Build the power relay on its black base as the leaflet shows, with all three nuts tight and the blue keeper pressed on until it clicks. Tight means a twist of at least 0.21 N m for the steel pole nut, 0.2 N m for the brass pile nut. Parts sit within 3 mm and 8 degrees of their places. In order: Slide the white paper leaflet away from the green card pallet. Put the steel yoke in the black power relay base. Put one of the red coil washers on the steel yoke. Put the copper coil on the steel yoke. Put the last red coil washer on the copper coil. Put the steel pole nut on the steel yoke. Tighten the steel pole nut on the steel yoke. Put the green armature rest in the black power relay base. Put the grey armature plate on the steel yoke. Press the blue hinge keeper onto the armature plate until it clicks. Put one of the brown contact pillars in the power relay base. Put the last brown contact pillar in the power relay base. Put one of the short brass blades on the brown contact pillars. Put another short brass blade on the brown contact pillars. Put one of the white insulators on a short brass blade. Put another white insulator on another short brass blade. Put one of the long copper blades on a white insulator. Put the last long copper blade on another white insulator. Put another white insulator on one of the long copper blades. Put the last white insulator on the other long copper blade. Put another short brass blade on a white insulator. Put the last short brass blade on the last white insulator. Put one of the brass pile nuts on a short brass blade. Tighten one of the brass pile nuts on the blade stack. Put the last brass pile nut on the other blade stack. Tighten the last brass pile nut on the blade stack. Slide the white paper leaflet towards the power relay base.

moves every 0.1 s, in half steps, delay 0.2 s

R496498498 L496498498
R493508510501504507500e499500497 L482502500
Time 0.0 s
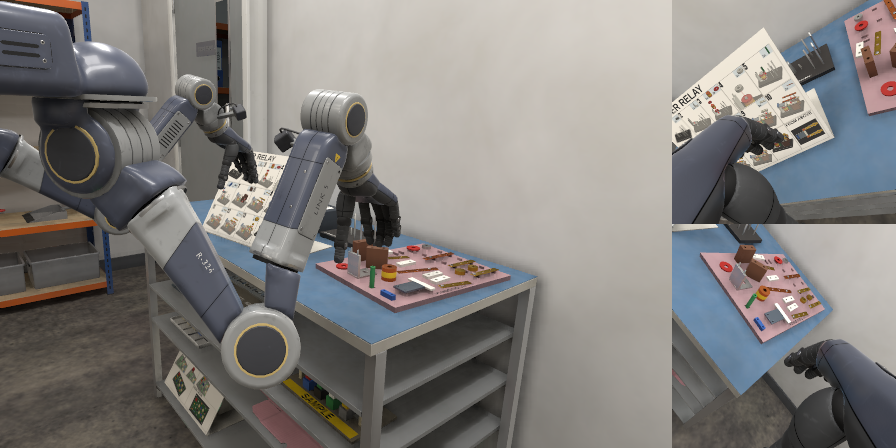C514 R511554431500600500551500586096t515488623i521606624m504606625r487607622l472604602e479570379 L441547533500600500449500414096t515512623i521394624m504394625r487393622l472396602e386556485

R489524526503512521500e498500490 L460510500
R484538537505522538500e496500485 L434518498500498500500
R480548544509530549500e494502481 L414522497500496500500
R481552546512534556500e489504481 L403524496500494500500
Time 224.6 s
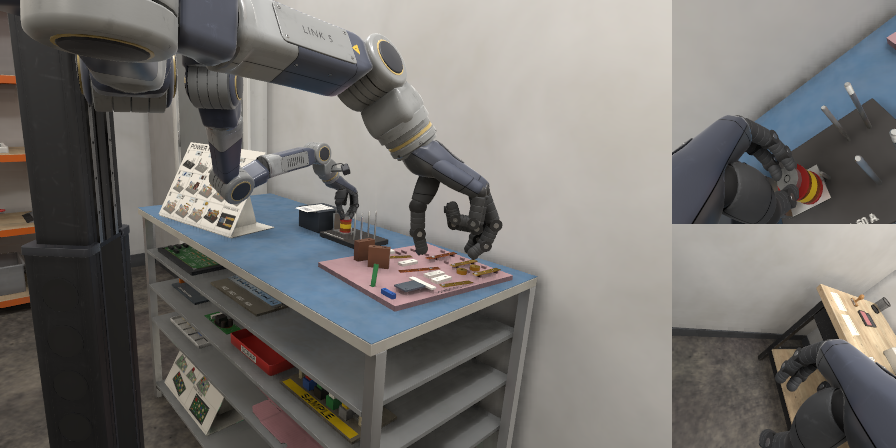C514 R537541394501600500600499500049t515514625i524579626m506578625r490540567l478540560e461480332 L511586620501600501423501436011t516465623i524438624m504440625r490457556l477458551e433550552

hold
Lt501472487
Lt500478491i497512496m501510495l501500500
L501498497500496500500t500492498i499504499m500504499l501500500
L501498497500486500500t499500500i500500499m500499500l499500500
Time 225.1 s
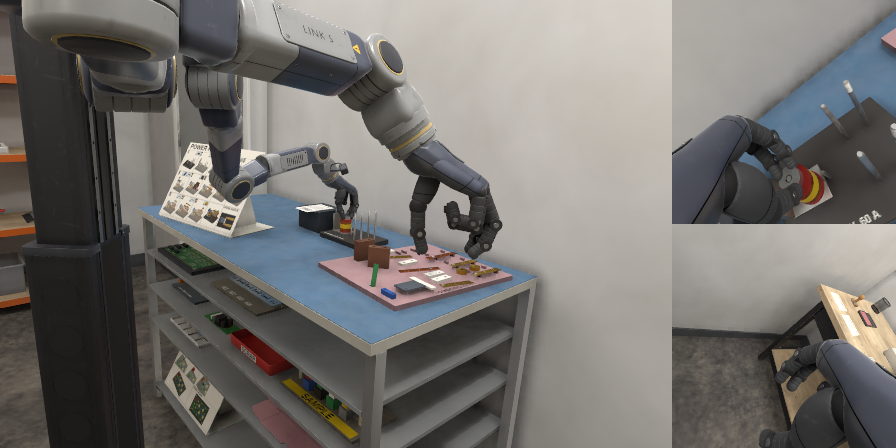C514 R537541394501600500600499500049t515514625i524579626m506578625r490540567l478540560e461480332 L511586620501600501423501437013t519465623i525436625m505439625r490457556l477458551e433550553

L501500497500464500500t499501500i500499500m500498500
L500500496500442500500t500501499i500498500m500497499
L500500496500432500500t501502499i500497500m500497499l501500500e526508488
L499500498500434500500t500508500i499492500m501493500r500502505l502501503
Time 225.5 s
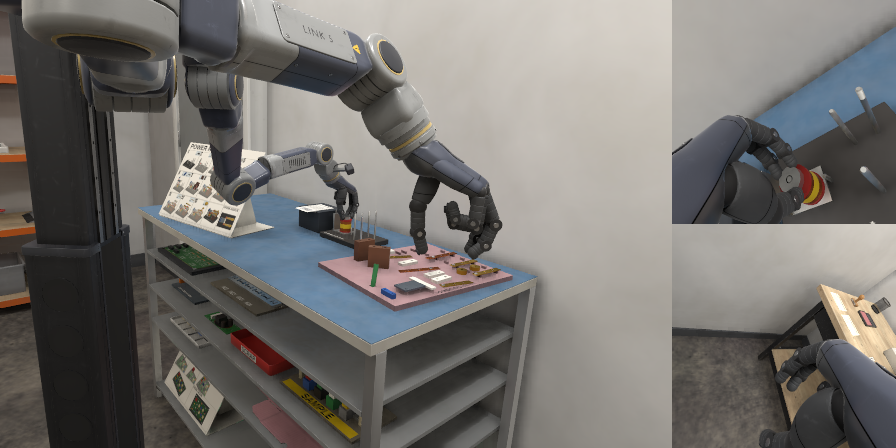C514 R537541394501600500600499500049t515514625i524579626m506578625r490540567l478540560e461480332 L511586620501600501441501419020t517469624i526434625m504436625r490457556l476458551e435552550

L498498501502458499500t498509500i499492500m501492500r500501504l502502505
L498498501502484499500i498496500m502493500r500503505l501501503
Lt498503500i499501500m502497500r500501505l501502503
Lm501500500r500500503l501500502
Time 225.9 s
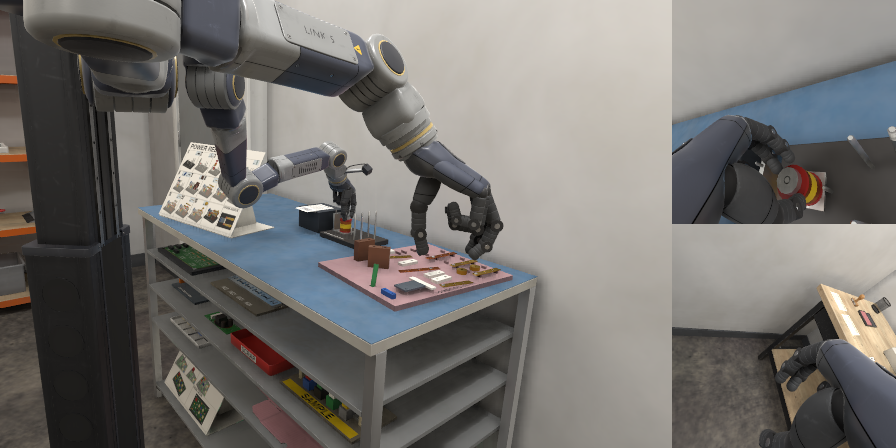C514 R538541394500600500600499500049t515514625i524579626m506578625r490540566l479540560e461480332 L511586619501600502469502405036t516478624i524426625m505428625r490459560l478460555e439552549

L497498499i500502500m500502500r500500502
Lr500500502l501500502
Lt500496500i500505500m500504500r500500503l500500503
Lm500504500
L498498501500502500500i500505500m500504500
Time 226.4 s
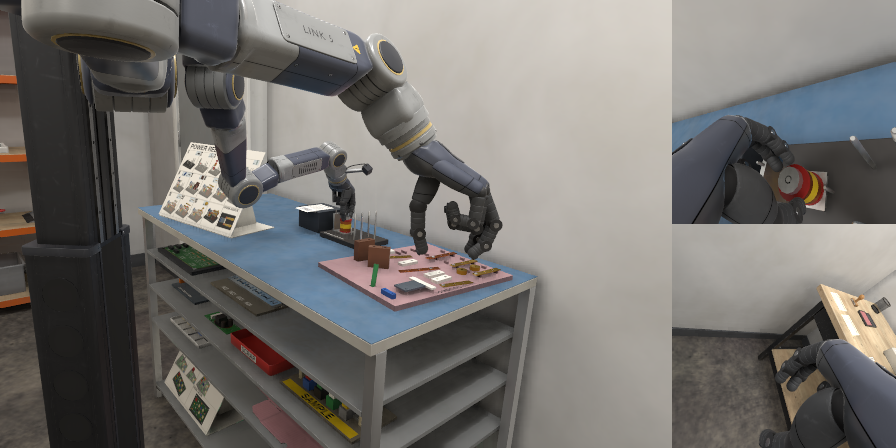C514 R538541394501600500600499500049t515514625i524579626m506578625r490540566l479540560e461480332 L511586619501600502469502405035t515478624i524429625m506428625r490460564l479461557e439552549

L498496501498504501500t500497500i500505500m500504500
Li500505500m500504500
L497500499500502500500t499497500i500505500m500504500
Lt499497501i499500500m500504501
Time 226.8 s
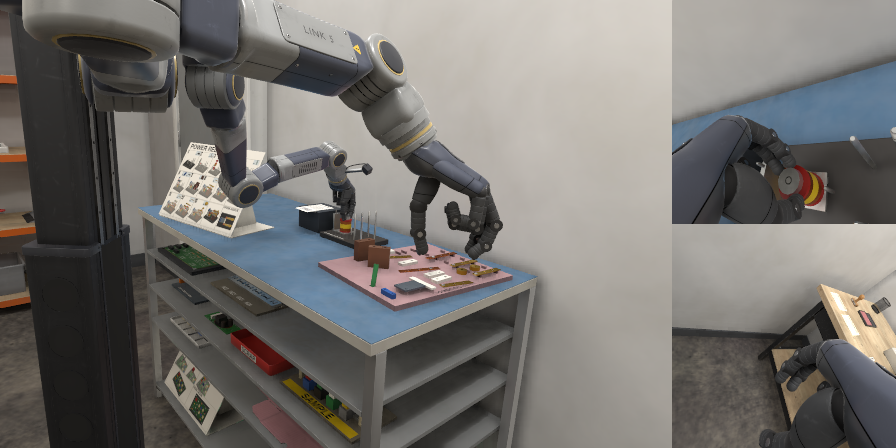C514 R538541394501600500600499500049t515514625i524579626m506578625r490540566l479540560e461480332 L511586620500600501467501405024t516474624i524435626m506434625r490459566l478461559e439552550

L496500498500504500500t500501500m500504500
Lt501494499i499505499m500502499
L498500497500502500500t502483495i499513497m500508496r500500497l501500498
L498500497500502500500t502475491i498515495m500511494
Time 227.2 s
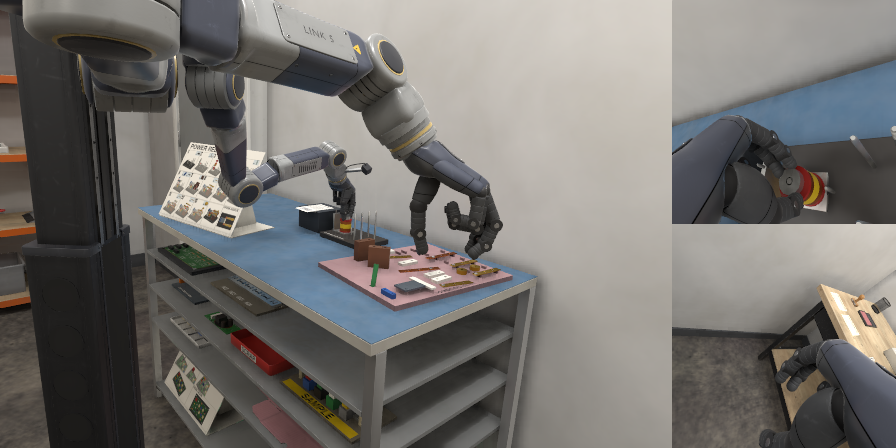C514 R538541394501600500600499500049t515514625i524579626m506578625r490540566l479540560e461480332 L511586620500600501465501406023t515473625i523434626m506436626r490459566l478461560e439552550

Lt503474490i498516494m499513494r500500497l501500497
Lt503477492i498516495r500500497
Lt504476491i497517494m499513495r500500497l501500498
L499498498t504473489i496519493m500514494l500500498
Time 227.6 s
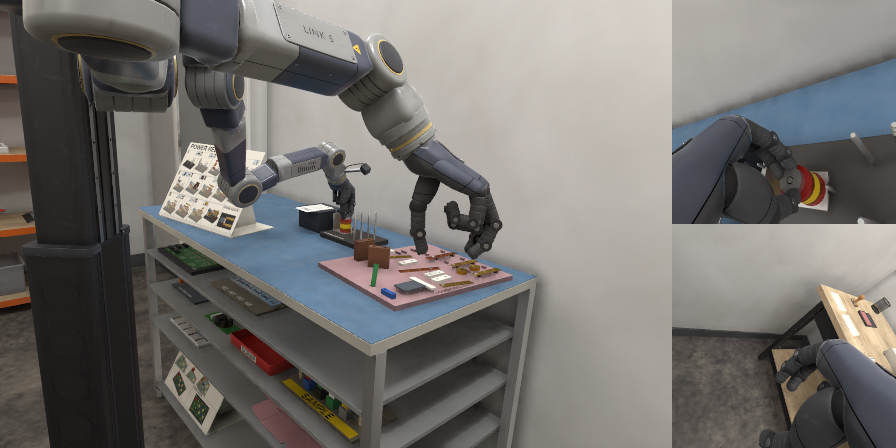C514 R537541394501600500600499500049t515514625i524579626m506578625r490540566l479540560e461480332 L511586620500600501465501407016t514468623i524437626m506438624r490460563l479461557e439552549

L499500498500508500500t505472488i496519493m500514494r500500497l500500498
L499500498500520500500t506472488m500514493l500500498
L498504497500526500500t505475489i497520493m500514493r500499497l500499498
L500506496500528500500
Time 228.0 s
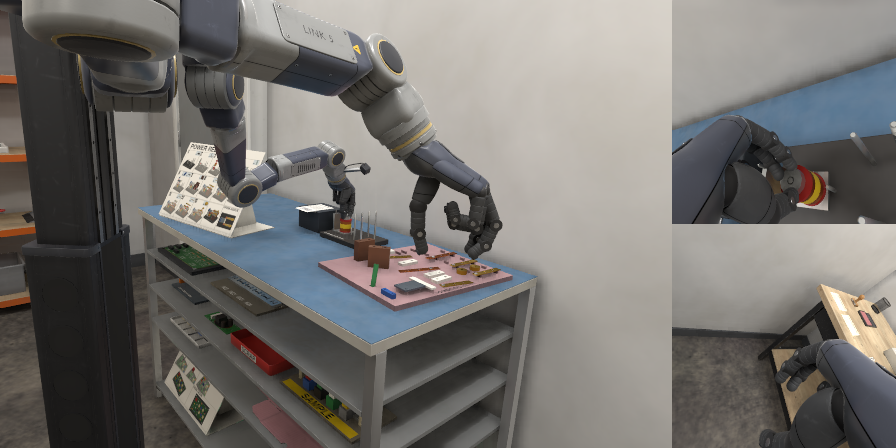C514 R537541394501600500600499500049t515514625i524579626m506578625r490540566l479540560e461480332 L511585620500600502460502408009t513463622i524438626m505440624r490460560l479461555e438552550

L498506494497530499500r500499498l500499498
L498508494497532499500e483494506
L500508493500532500500
L500510493498532501500t503474488r499499499l500499499
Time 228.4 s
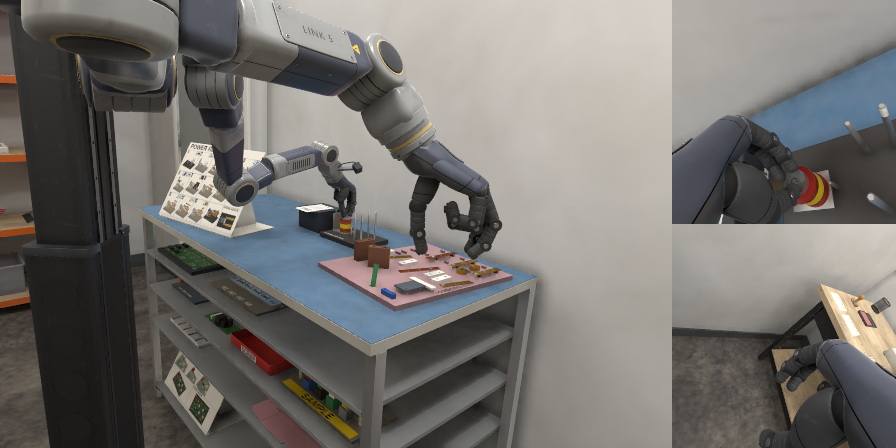C514 R537541394501600500600499500049t515514625i524579626m506578625r490540566l479540560e461480332 L511585621501600502442502418007t516464623i523442625m506441624r490459557l479459552e435551551

L500510493498526501500
L502510492
hold
hold
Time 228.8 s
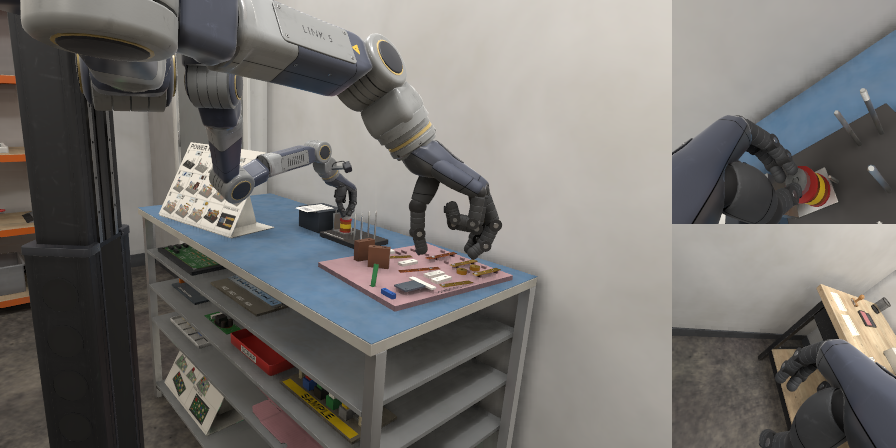C514 R537541394501600500600499500049t515514625i524579626m506578625r490540566l479540560e461480332 L511584621502600502428503431008t518464623i523441625m506442624r490458556l478458551e433550552

Lt500477489i498514494m499509495
L501508490t498491497i500503498m500500499r500501504l501501503
Lt497508501i501491500m500489501r500502508l501503505
Lt497514501i501487500m501485501l500502505
Lt497517502i501486501m501485502
Lt499518502i501489500m500493501r500500502l500500502
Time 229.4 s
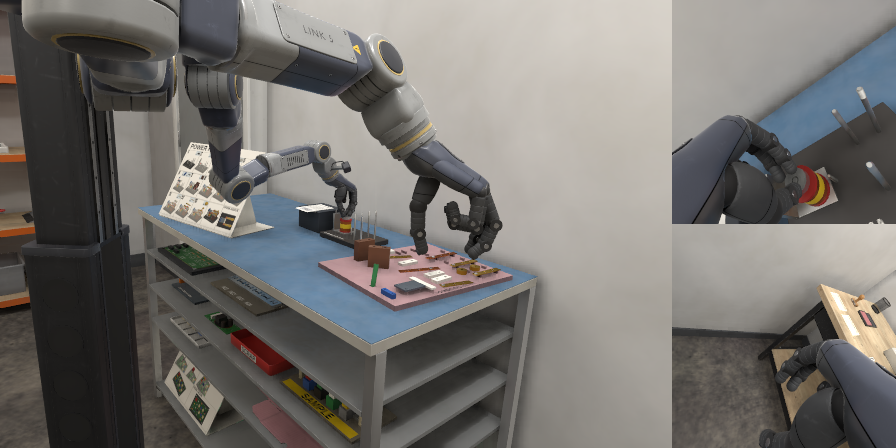C514 R537541394501600500600499500049t515514625i524579626m506578625r490540566l479540560e461480332 L511585620502600502428503431012t516465623i523439624m506437624r490460561l479460555e433550552

Lt500507501i500497500r500500502
L497498502500500500500t501500500i500501500m500501500l501500502
L497486499
L499464498t500497500r500500501l501500502
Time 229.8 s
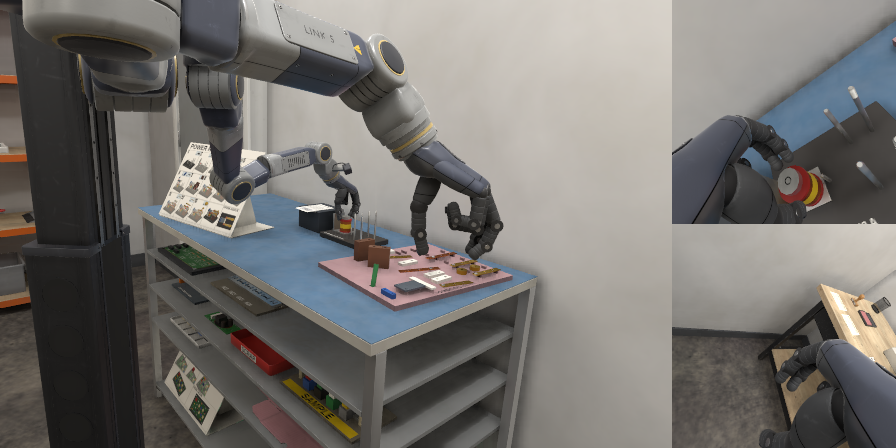C514 R538541394501600500600499499049t515514625i524579626m506578625r490540566l479540560e461480332 L511586620501600501427502432040t515482625i524426625m506427625r490460565l478461558e433550552

L499440491l500500501
L502420477
L504418455e499490513
L506434425498500501500e496502498
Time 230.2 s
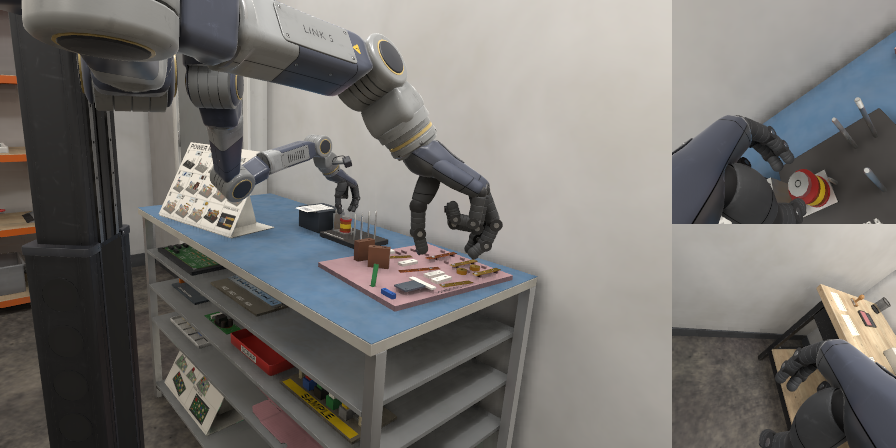C514 R538541394501600499600499500049t515514625i524579626m506578625r490540566l479540560e461480332 L511576618501600501427502432036t515479625i524427625m506428625r490460566l479461559e433549554

L509458402e501516480
L513482390e505526466
L514494384e505528459
L513498380498500501500e508528457
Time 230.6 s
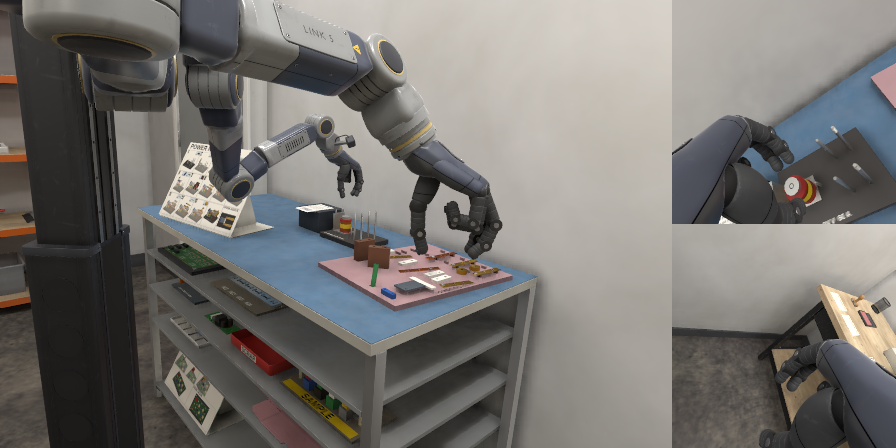C514 R537541394501600500600499500049t515514625i524579626m506578625r490540566l479540560e461480332 L513564598501600501427502431036t515479625i524427625m506428625r490460566l478461559e433552550

L512500381e511526457
L509500385e510522460
L509500385498498501500e512518464
L511502384e516514466
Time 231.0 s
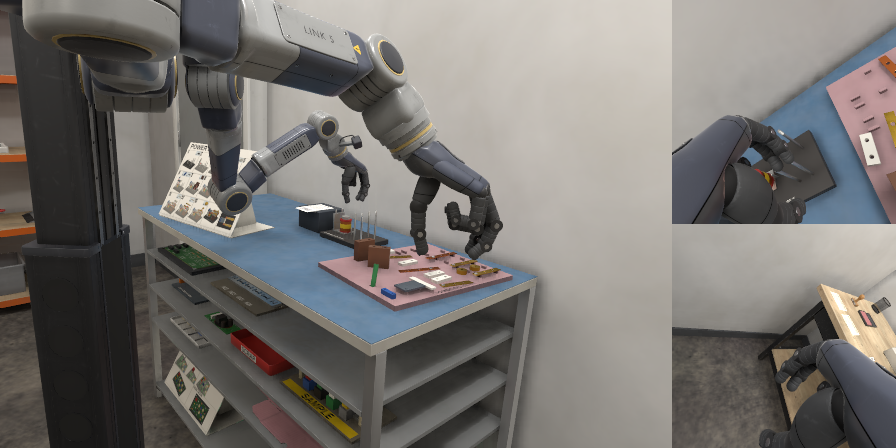C514 R538541394501600500600499500049t515514625i524579626m506578625r490540566l479540560e461480332 L516563572501600501428501431036t515479625i524427625m506428625r490460566l478461559e434558540

L511502384e518512472
L513502383e523508480
L513502383e531502490
L512500385498500501500e541498497
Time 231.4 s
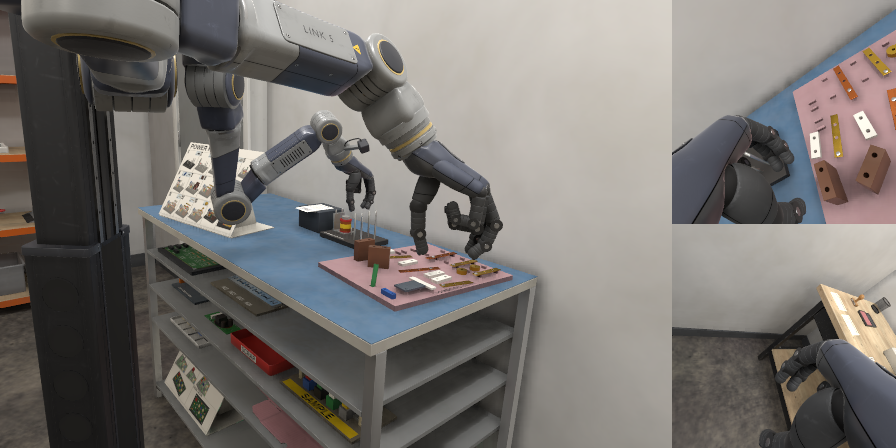C514 R538541394501600500600499500049t515514625i524579626m506578625r490540566l479540560e461480332 L519564546501600501428501430036t515479625i524427625m506428625r490460566l478461559e438561533

L512508388e543496496
L509520392
L505536407
L502552432498500501500
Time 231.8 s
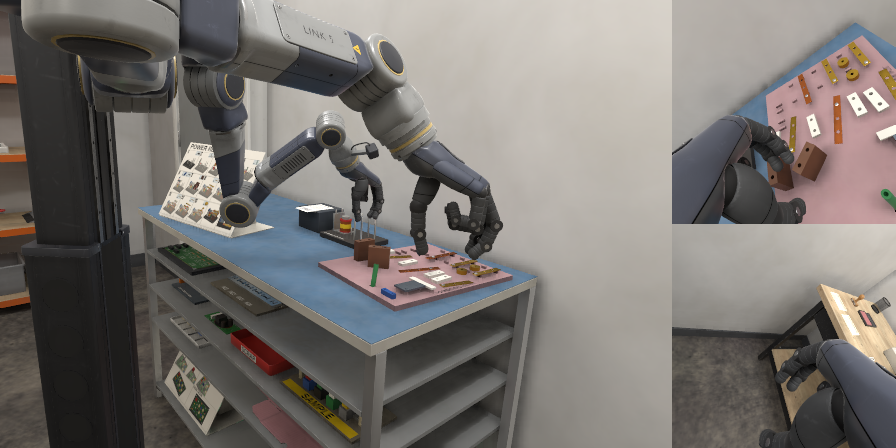C514 R538541393501600500600499500049t515514625i524579626m506578625r490540566l479540560e461480332 L521565523500600501428501430036t515479625i524427625m506428625r490460566l478461559e446561531

L500554460
L499546479
L498530494e482504487
L498512501
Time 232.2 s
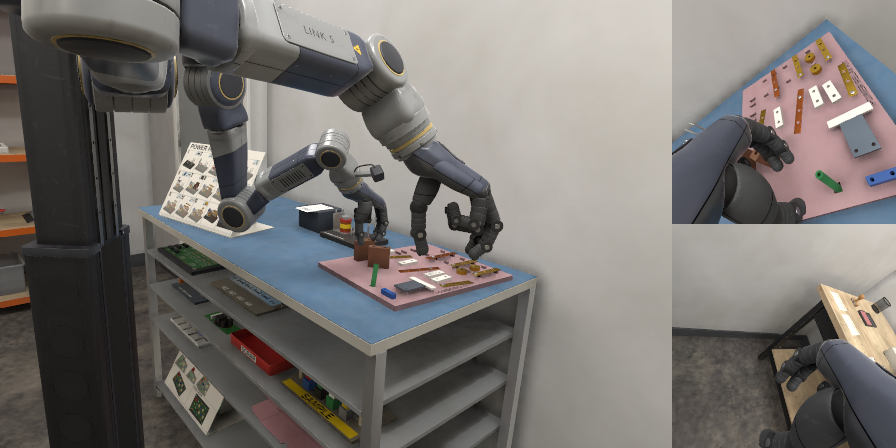C514 R537541393501600500600499500049t515514625i524579626m506578625r490540566l479540560e461480332 L522577509500600500429500430036t515479625i524427625m506428625r490460566l478461559e442563524

hold
hold
hold
hold
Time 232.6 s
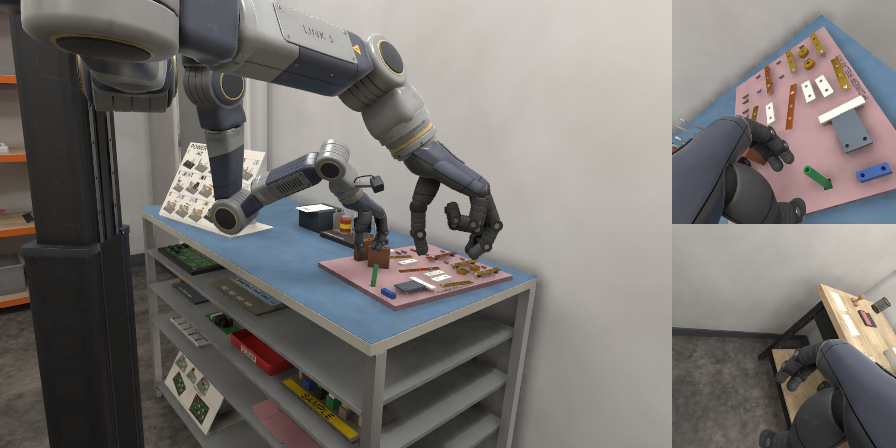C514 R538541393501600500600499500049t515514625i524579626m506578625r490540566l479540560e461480332 L522579509500600500428500430036t515479625i524427625m506428625r490460566l478461559e441563524

hold
L496500505
hold
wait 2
L508512497t500495500i500505500m500505500
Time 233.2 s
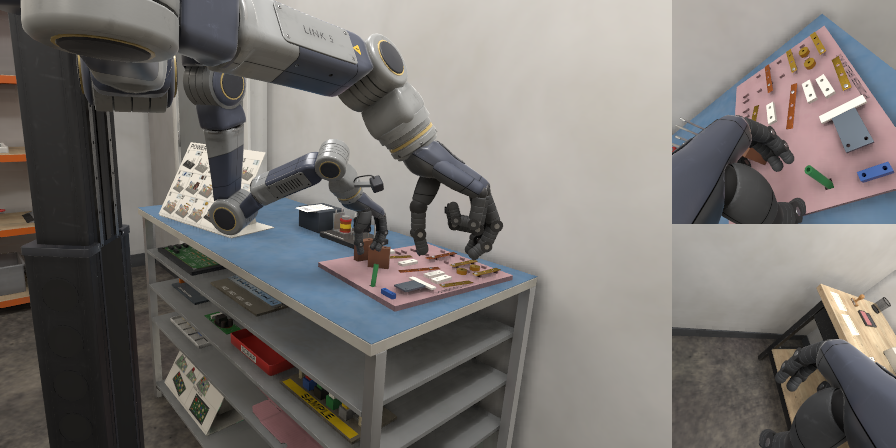C514 R538541393501600500600499500049t515514625i524579626m506578625r490540566l479540560e461480332 L522579510500600500428500430036t515479625i524427625m506428625r490460566l478461559e440563523

L518526495
L518536495t500495500i500505500m500505500
L511538495t500495499i500503499m500502499
L505534497t501484495i499508498m500508497r500500498l501500498
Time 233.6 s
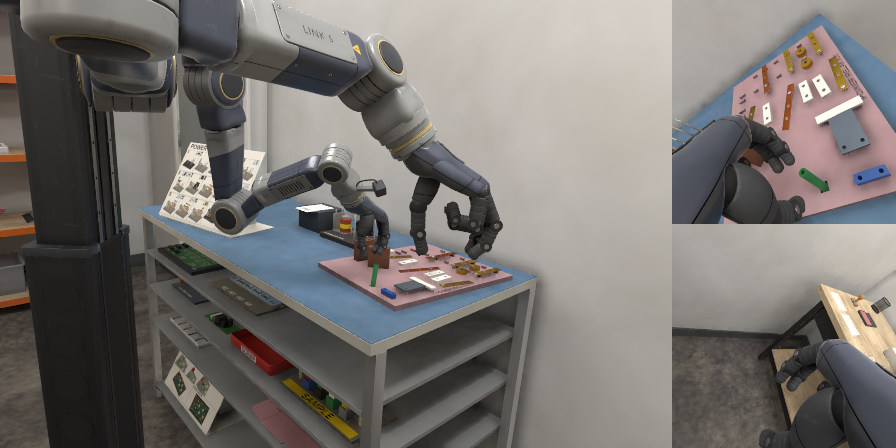C514 R538541393501600500600499500049t515514625i524579626m506578625r490540566l479540560e461480332 L525583509500600500428500430028t515475625i524432625m506432625r490460566l478461559e441563524

L500526500t500494498i500503499m500503499r500500499l501500500
Lt501488497i499506499m500506499r500500497l500500498
L498502501t499509503i501497501m500497502r500500501l500500501
hold
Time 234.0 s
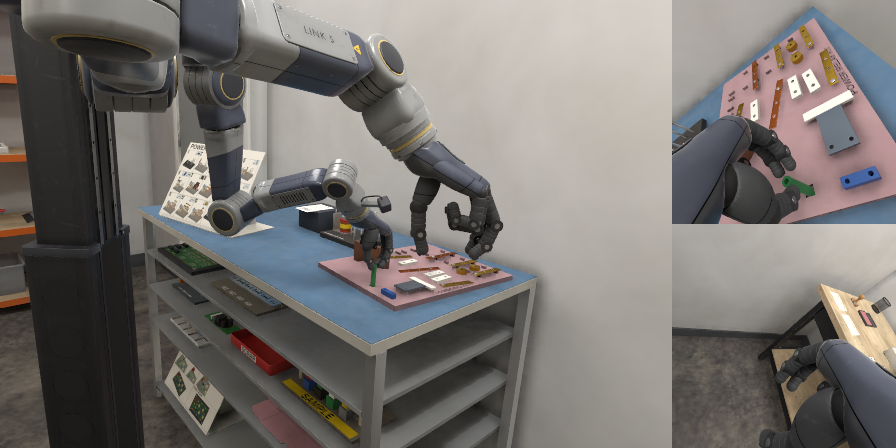C514 R538541393501600500600499500049t515514625i524579626m506578625r490540566l479540560e461480332 L526590508499600500428499430012t516464622i523437624m506437624r490460565l479461559e439564521

hold
hold
L494500502500498500500t500495500i500503500m500504500
L493500500t500493500m500505500
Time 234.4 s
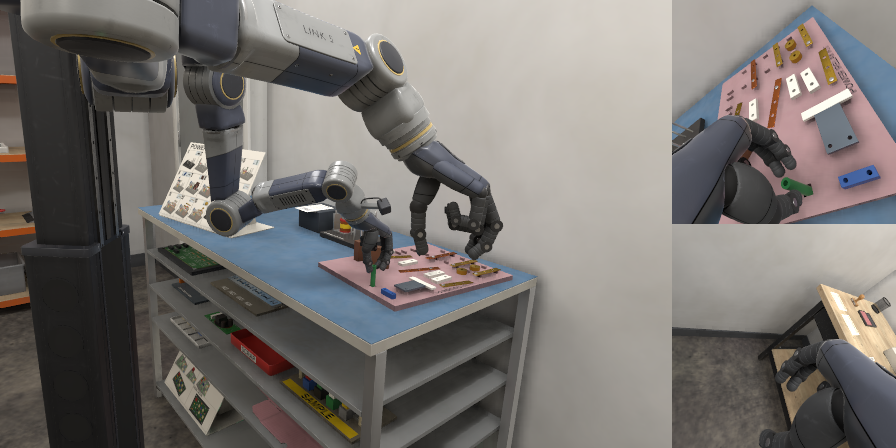C514 R538541393501600500600499500049t515514625i524579626m506578625r490540566l479540560e461480332 L526590508500600500428500430022t515472624i524435625m506435625r490460566l479461559e439564521

L493500500i500504500m500505500
Lt500495500i500504500m500505500
Lt500495500i500504500m500505500
Lt500495500i500504500m500505500
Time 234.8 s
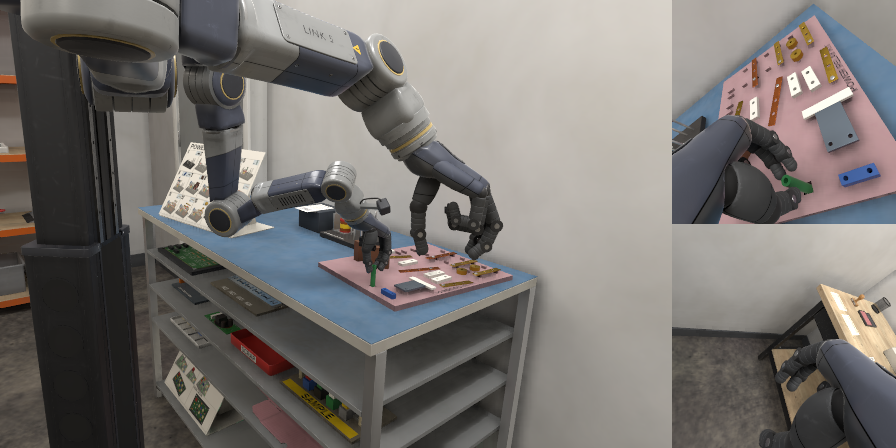C514 R538541393501600500600499500049t515514625i524579626m506578625r490540566l479540560e461480332 L525590508500600500429500430012t515466625i524438625m506440625r490460566l479461559e438564520

Lt500495500i500504500m500505500
Lt500500499i500504500m500501499
Lt501495498i499501500m500502499
Lt501490497i499502499m500503498r500499498l500500498
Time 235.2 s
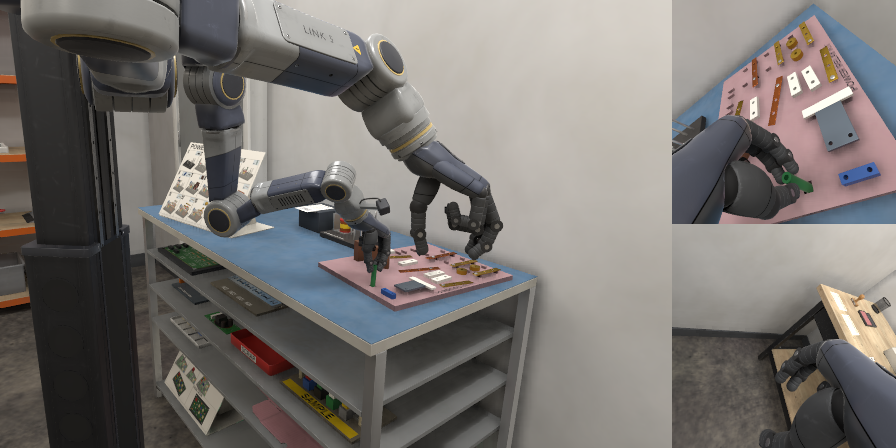C514 R538541393501600500600499500049t515514625i524579626m506578625r490540566l479540560e461480332 L525590508500600500429500430004t515463625i524442625m507444626r490460566l479461559e438564520

Lt502488496m499504498r500500497l501500497
Lt501491497
L497496502t501493497i499504498r500500497l501499497
L497478502t500495498i499505498r500500497e516494521
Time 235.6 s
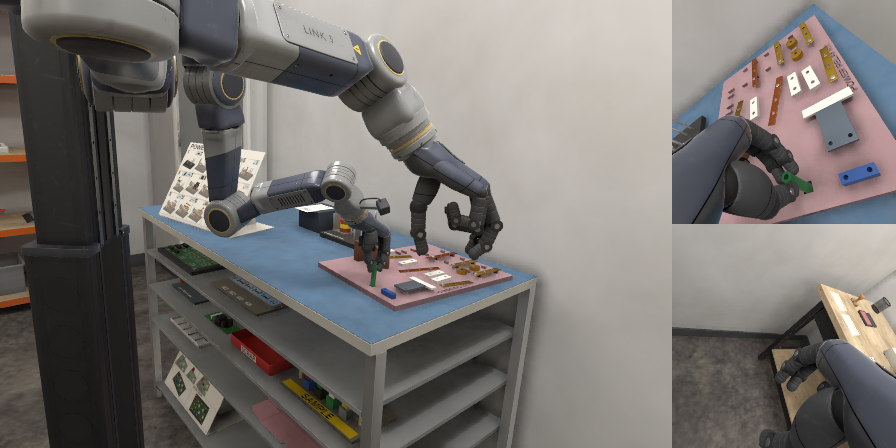C514 R538541393501600500600499500049t515514625i524579626m506578625r490540566l479540560e461480332 L525590508500600500429500430002t515460624i524441626m506445625r490460563l479461557e438564520

L499456503i498506498m501501500l500500498e532490534
L496436509500502500500r500500497l500500498e540488536
L496422519500504500500e541486538
L494424539500506500500e531486537
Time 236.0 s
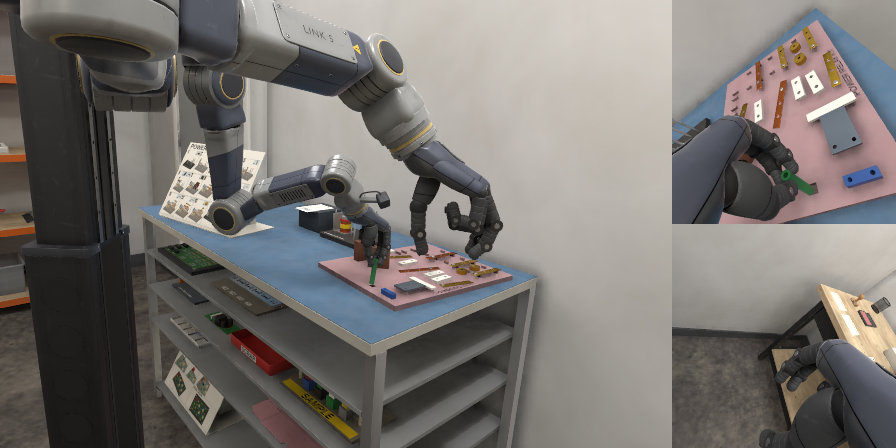C514 R537541393501600500600499500049t515514625i524579626m506578625r490540566l479540560e461480332 L525583508500600500429500430001t515460623i524441625m506446624r490460561l479460555e443563525

L493434556500506500500t501493498i499507498r500499498l500499498e517486534
L491448575499506498500r500499498e498490530
L491462586499506498500t501492498
L490478592500506500500i498507497m500502499r500499498l500499499
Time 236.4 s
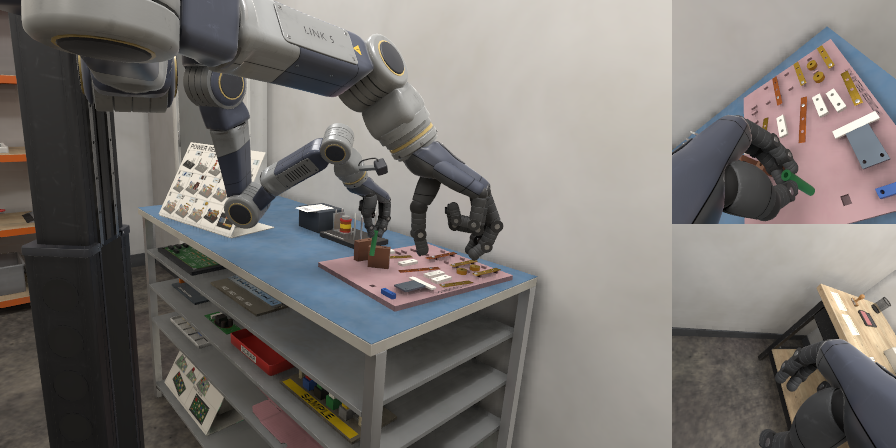C514 R538541393501600500600499500049t515514625i524579626m506578625r490540566l479540560e461480332 L524566521500600500426500433001t515460624i524441625m506446624r490459558l478459552e447560533

L488488593502506499500t501491497
L487492594501506497500r500499499e467498512
L487492591499506498500r500498499e471494518
L487492591500508500500e479490523
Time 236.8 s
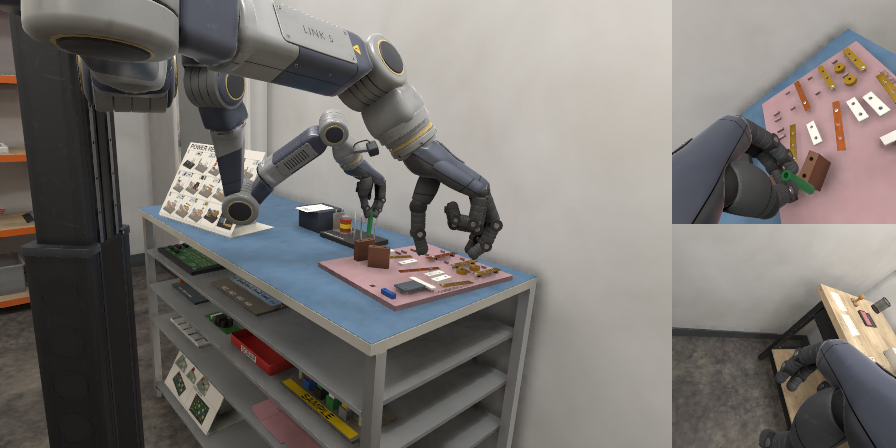C514 R538541394501600500600499500049t515514625i524579626m506578625r490540566l479540560e461480332 L523563538501600500423500436001t515460624i524441625m506447624r490458556l478458551e440560536

L490492592502508499500e483488525
L490490592501506497500e486486530
L489488590499506498500
L490488592499506498500
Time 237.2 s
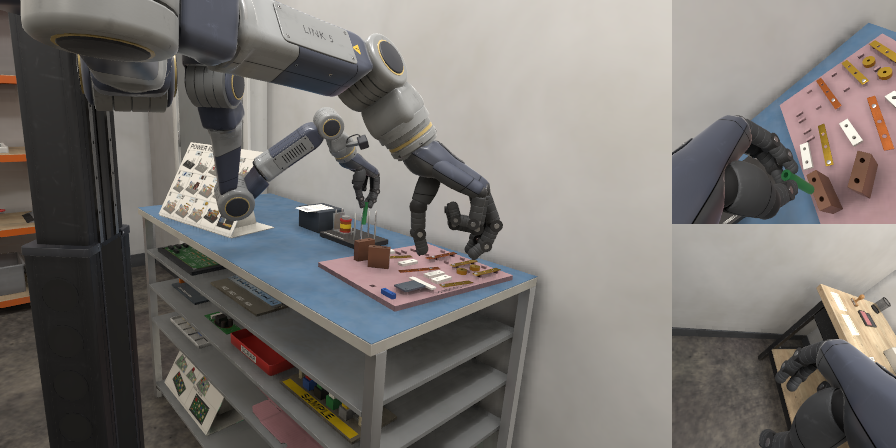C514 R538541394501600500600499500049t515514625i524579626m506578625r490540566l479540560e461480332 L521561559501600499419501441000t515459624i524441625m506447624r490457556l478458551e436557541

L489490595501506497500
L488490593501506497500
L487492591502506499500e493472540
L488492589502506499500e493468540
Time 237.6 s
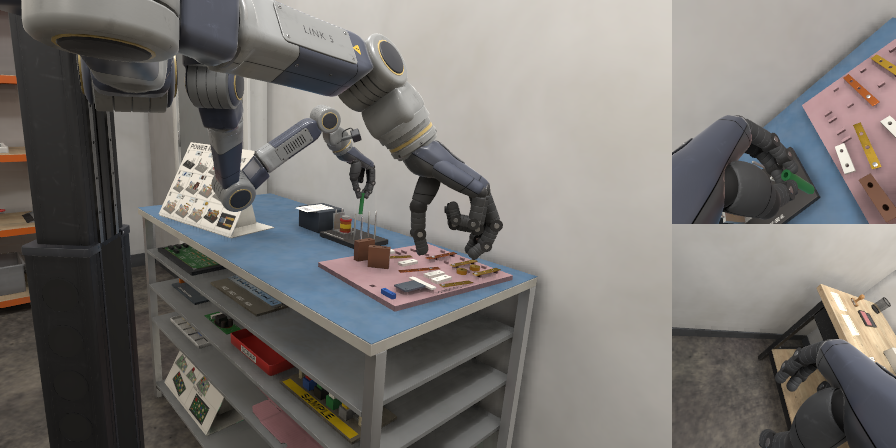C514 R538541394501600500600499500049t515514625i524579626m506578625r490540566l479540560e461480332 L519559580503600499416501445000t515459624i524441625m506447624r490457556l478458551e435552549

L488496589499506498500
L489506587499506498500
L488520586501506497500
L490538570502504499500t501492497i499508497m500501500
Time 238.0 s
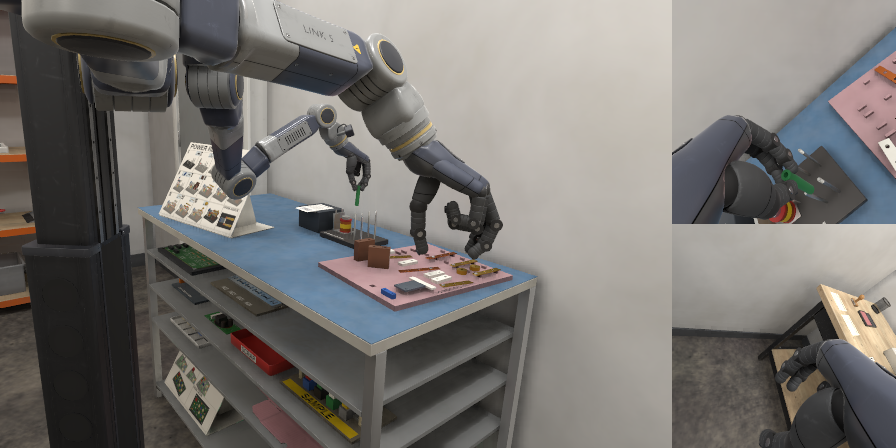C514 R537541394501600500600499500049t515514625i524579626m506578625r490540566l479540560e461480332 L517559602503600498413501450000t515459624i524441625m506447624r490457556l478458551e434546558

L492550550502502499500
L496546527502502499500
L495536508
L497520499
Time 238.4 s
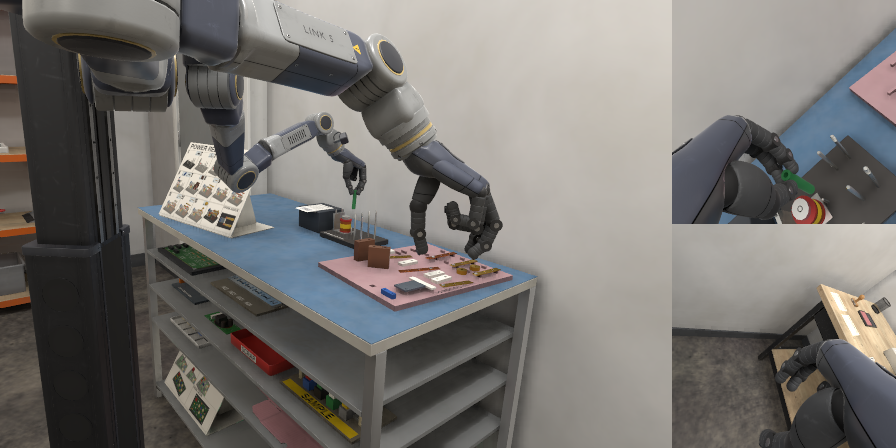C514 R538541394501600500600499500049t515514625i524579626m506578625r490540566l479540560e461480332 L516568615503600498412502453000t514459624i525442625m506446625r490457556l478458551e435545559

hold
hold
hold
hold
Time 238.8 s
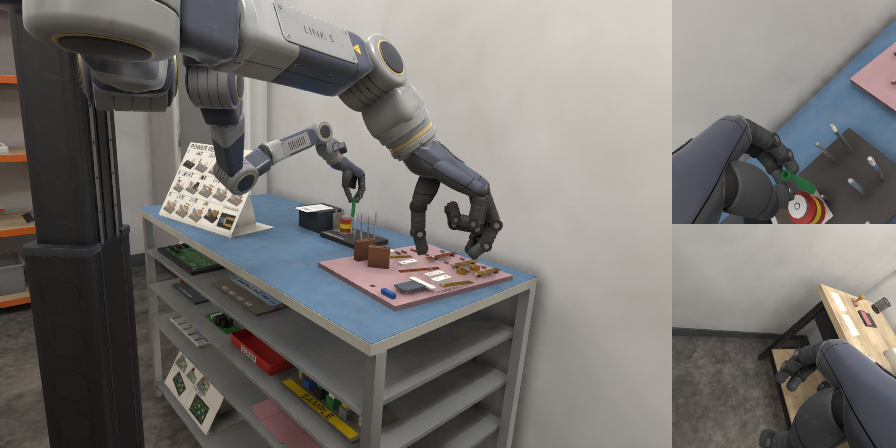C514 R538541394501600500600499500049t515514625i524579626m506578625r490540566l479540560e461480332 L516571615504600498412502452000t514459623i525442625m506446625r490457556l478458551e434546558

hold
L498496497
Lt503493497i497508497
L498498497
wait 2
L497506499
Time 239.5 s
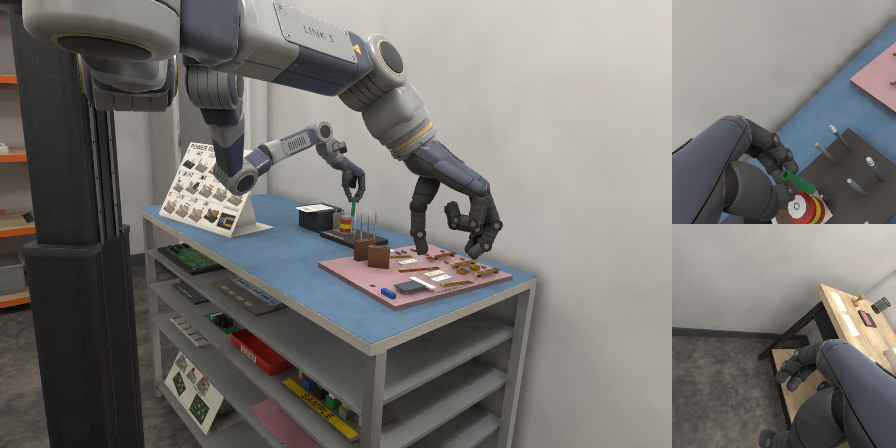C514 R538541394501600500600499500049t515514625i524579626m506578625r490540566l479540560e461480332 L516571614504600498412502452000t515460623i524441625m506447624r490457556l478458551e434546557

L496512498501500497500e492506495
L493516497502500496500t501492498i499507498m500499500e489508490
L493516497502502496500
L494516499502502496500i499508497
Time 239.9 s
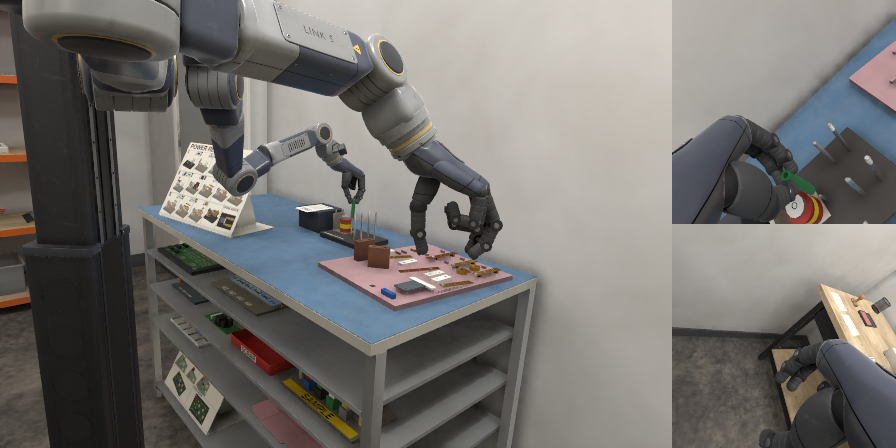C514 R538541394501600500600499500049t515514625i524579626m506578625r490540566l479540560e461480332 L516573614505600499412504452000t515460623i523441625m506448624r490457556l478458551e433547556

L494516499502500496500
L496514500t502495498i498508497
L496514500503500498500t502496499i498506498m500499501
L497510499
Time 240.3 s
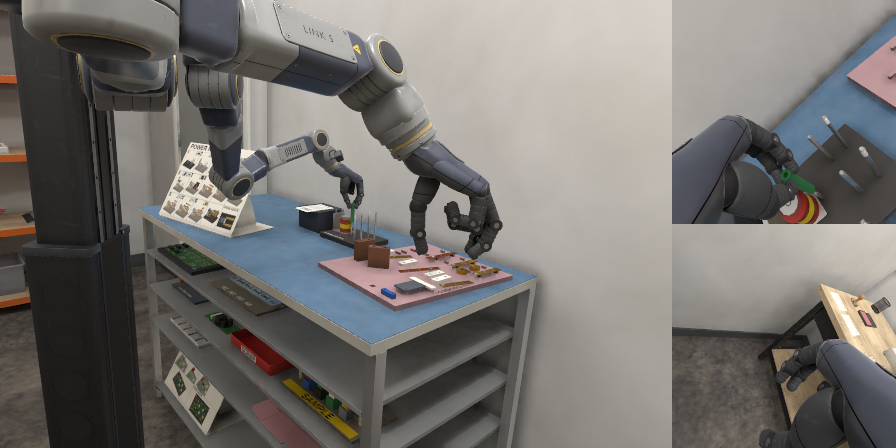C514 R538541394501600500600499500049t515514625i524579626m506578625r490540566l479540560e461480332 L515577614507600500412507453000t514459624i524442625m506446624r490457556l478458551e432549554

L497504499
L497502499r499500501
hold
hold
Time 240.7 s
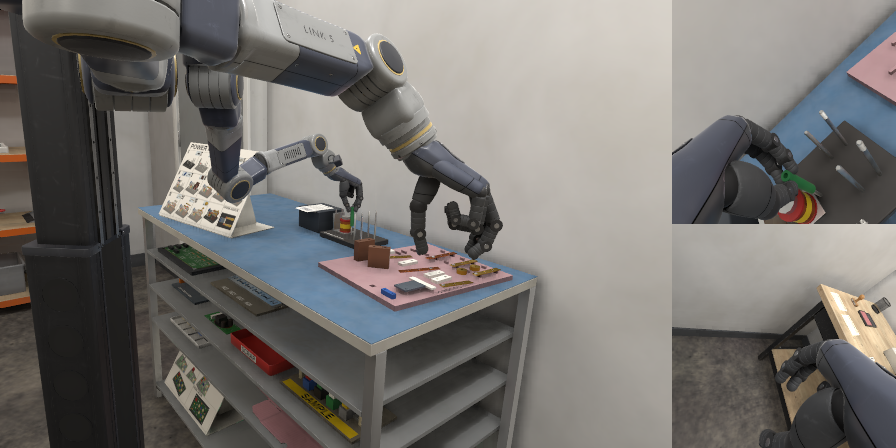C514 R538541394501600500600499500049t515514625i524579626m506578625r490540566l479540560e461480332 L515579614508600502412508453001t514460624i524441625m506446625r490457556l478458551e432550552

hold
L499498498
L501500497499500503500
L502504499499498506500
L500508500
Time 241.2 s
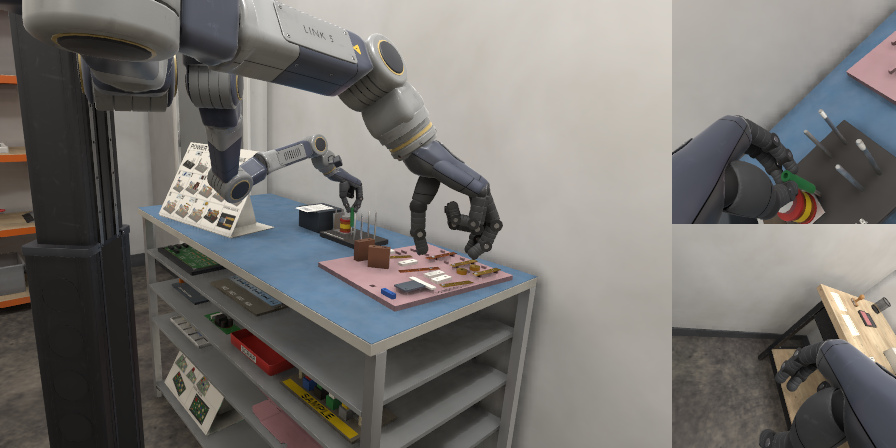C514 R538541394501600500600499500049t515514625i524579626m506578625r490540566l479540560e461480332 L515579614507600501412507453001t514460624i524441625m506446625r489457557l478458551e432550553

L498508501
L497508499
L497508499
L497508499
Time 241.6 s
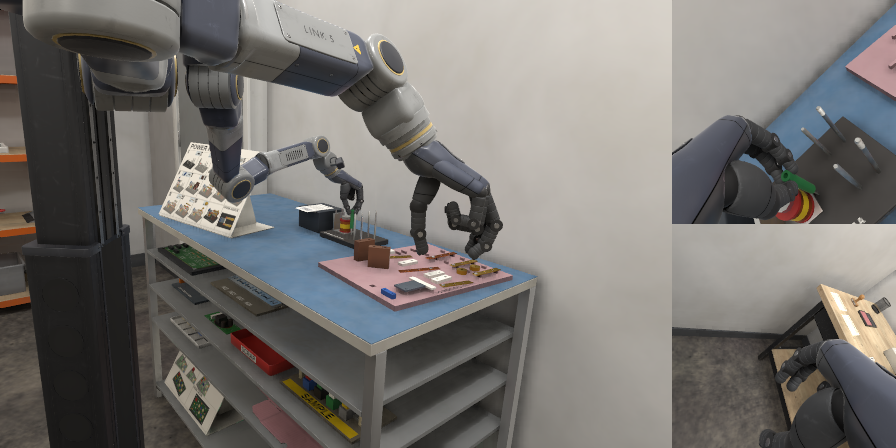C514 R538541394501600500600499500049t515514625i524579626m506578625r490540566l479540560e461480332 L515581614505600501412505452001t514460624i524441625m506446625r489457557l478458551e433550553

L499508498
L499510498
L498510497
L498510497
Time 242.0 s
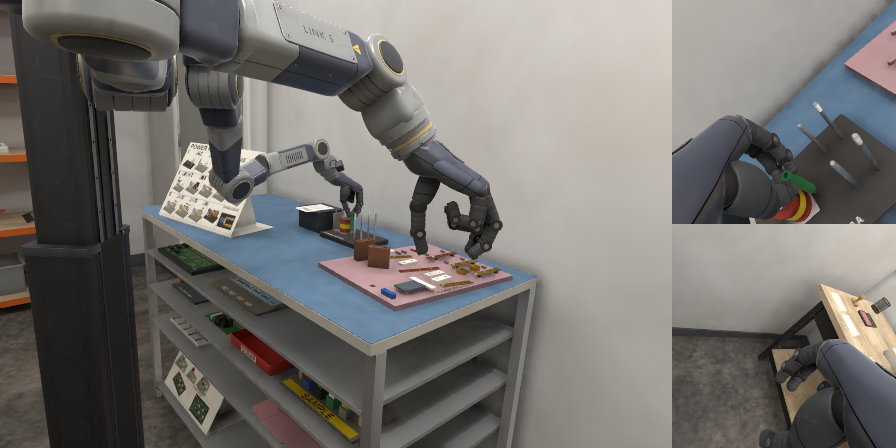C514 R538541394501600500600499500049t515514625i524579626m506578625r490540566l479540560e461480332 L515584614505600501412505453001t514460624i524441625m506446625r489457557l478458551e433550552

L497508499
L498508501
L498506501
L497502499
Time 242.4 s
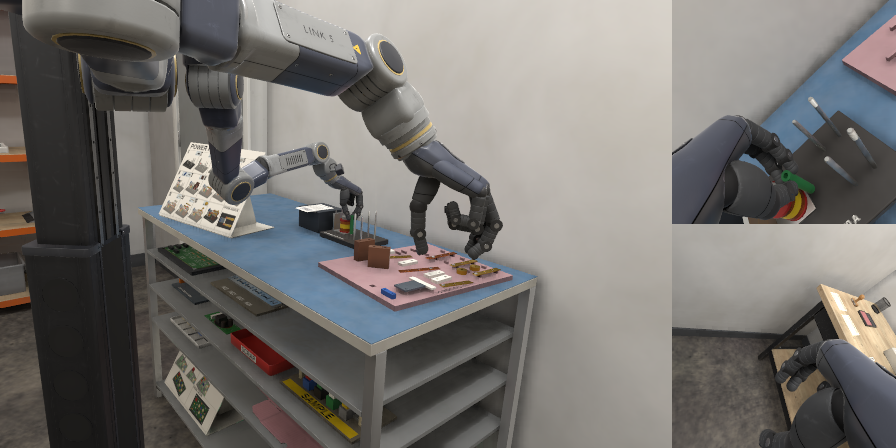C514 R538541394501600500600499500049t515514625i524579626m506578625r490540566l479540560e461480332 L515586614505600501412505452001t514460624i524441625m506446625r489457557l478458551e433551551

Lt500492497i499504499m500502498r500500499l501500500
hold
Lm500503498
Lt501496498i499503499m500501499r500501500
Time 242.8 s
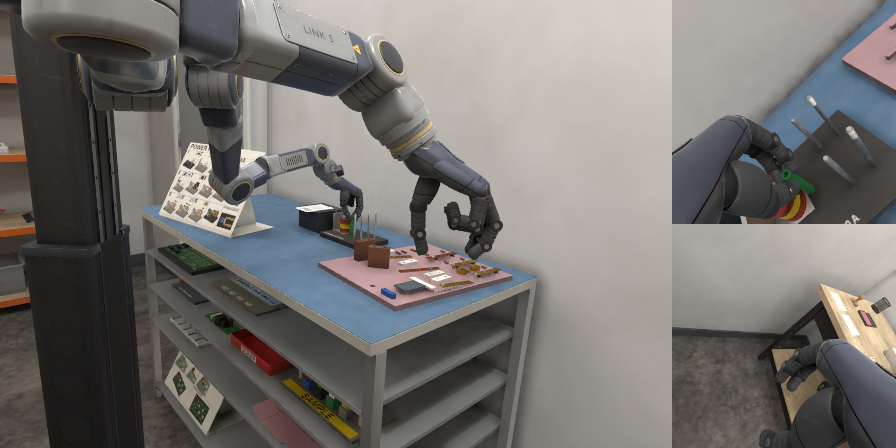C514 R538541394501600500600499500049t515514625i524579626m506578625r490540567l478540560e461480332 L515586614505600501412505453000t515458623i524442625m505447624r490457556l477458551e433551551

L499496498t500503500i499499500m501495501r500500503l500500501
Lt500511501i500495500m501489501r500502505l501501504
Lt500514502i500494500m501488502r500502509l501502505
Lt500512501i499495500m500488502
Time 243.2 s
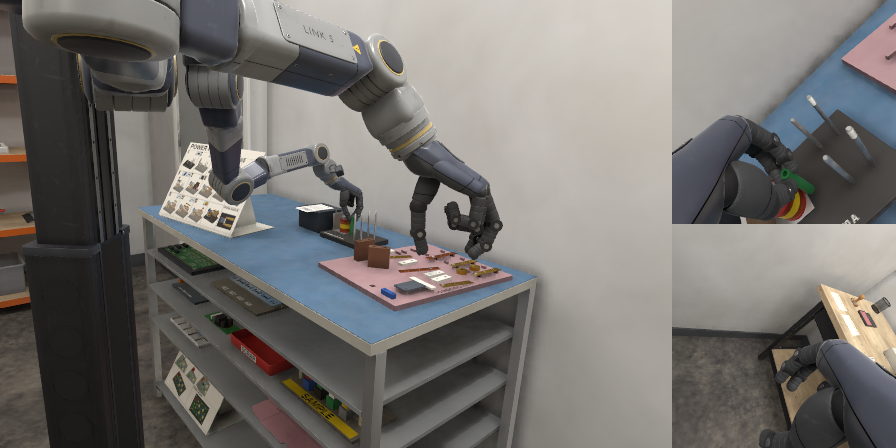C514 R538541394501600500600499500049t515514625i524579626m506578625r490540566l479540560e461480332 L515586614505600501412505453004t515461623i524439626m506444624r490458559l477459552e433551551

Lm500495501
Lt500502500i500499500m500499500r500500502l500500502
L497486499t500507500i500494500m500495500
L497464499t500514500i500487500m500487500
